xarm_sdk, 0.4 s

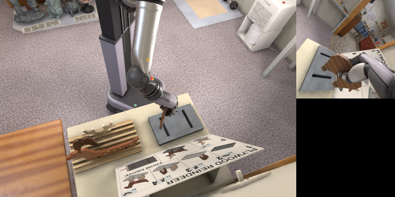R 368 -468 173, 2 -2 -100, 97 26 2, 5, tips 13 29 105, 18 47 105, 3 46 105, -10 44 103. Base. Camera 427 -809 794, -19 48 -85, 91 42 4
arm.set_servo_cartesian([368.3, -468.2, 173.3, 179.0, 1.2, 104.9])
arm.set_gripper_position(52)
arm.move_thumb(13.5, 29.1, 104.6)
arm.move_index(17.7, 47.2, 105.4)
arm.move_middle(3.2, 46.0, 105.0)
arm.move_ring(-10.3, 43.6, 102.6)
base.move(0.0, 0.0, 0.0)

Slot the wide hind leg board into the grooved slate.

arm.set_servo_cartesian([413.1, -425.4, 171.5, 179.5, 1.9, 126.2])
arm.set_gripper_position(0)
arm.move_thumb(13.1, 38.7, 101.6)
arm.move_index(17.8, 42.4, 103.4)
arm.move_middle(3.3, 44.4, 104.3)
arm.move_ring(-10.0, 42.0, 101.8)
